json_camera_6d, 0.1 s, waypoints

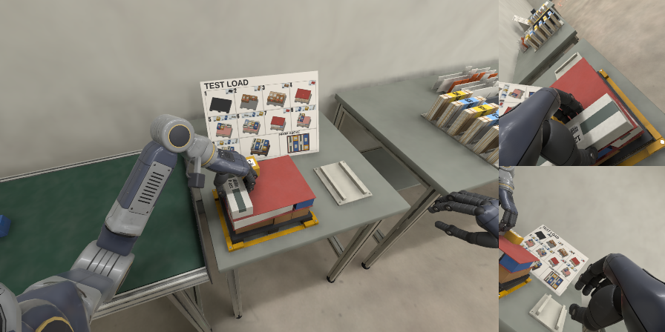R 405 109 499, -37 4 93, -36 -93 -10, 21, tips 15 28 124, 21 65 126, 4 64 125, -13 65 122, -27 67 110. L -37 64 618, 0 68 73, -96 20 -19, 49, tips 15 -15 124, 21 -79 125, 4 -79 125, -12 -79 122, -28 -75 109. Base. Camera 643, 0 -69 -73
{"right": {"position": [0.405, 0.109, 0.499], "rotation": [-0.856, 0.374, -0.356, -0.362, -0.927, -0.102], "gripper": 0.021, "thumb": [0.015, 0.028, 0.124], "index": [0.021, 0.065, 0.126], "middle": [0.004, 0.064, 0.125], "ring": [-0.013, 0.065, 0.122], "little": [-0.027, 0.067, 0.110]}, "left": {"position": [-0.037, 0.064, 0.618], "rotation": [0.276, 0.703, -0.655, -0.961, 0.202, -0.188], "gripper": 0.049, "thumb": [0.015, -0.015, 0.124], "index": [0.021, -0.079, 0.125], "middle": [0.004, -0.079, 0.125], "ring": [-0.012, -0.079, 0.122], "little": [-0.028, -0.075, 0.109]}, "base": [0.000, 0.000, 0.000]}

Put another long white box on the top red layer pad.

{"right": {"position": [0.406, 0.109, 0.499], "rotation": [-0.853, 0.382, -0.357, -0.370, -0.923, -0.105], "gripper": 0.021, "thumb": [0.015, 0.029, 0.124], "index": [0.021, 0.066, 0.125], "middle": [0.004, 0.064, 0.125], "ring": [-0.013, 0.065, 0.122], "little": [-0.027, 0.067, 0.110]}, "left": {"position": [-0.037, 0.067, 0.620], "rotation": [0.286, 0.697, -0.658, -0.958, 0.208, -0.196], "gripper": 0.034, "thumb": [0.015, -0.021, 0.124], "index": [0.021, -0.077, 0.126], "middle": [0.004, -0.077, 0.125], "ring": [-0.012, -0.078, 0.121], "little": [-0.028, -0.075, 0.109]}, "base": [0.000, 0.000, 0.000]}
